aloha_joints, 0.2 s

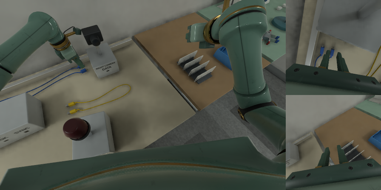R joints 39 30 -17 133 67 -128 78, 529 -246 230, 77 0 -64, 0 -100 0, 25. L joints 73 33 -63 67 103 -103 -1, 609 256 59, 6 -12 -99, -88 -48 1, 23. Torso joints 298. Base. Camera 147 -8 514, 47 -6 -88, -12 -99 0
[1.271, 0.584, -1.094, 1.164, 1.791, -1.805, -0.026, 0.20, 0.675, 0.530, -0.297, 2.321, 1.164, -2.230, 1.365, 0.23, 0.298, 0.000, 0.000, 0.000]

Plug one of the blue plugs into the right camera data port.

[1.268, 0.567, -1.095, 1.134, 1.773, -1.794, -0.050, 0.20, 0.674, 0.531, -0.296, 2.321, 1.163, -2.228, 1.363, 0.23, 0.298, 0.000, 0.000, 0.000]
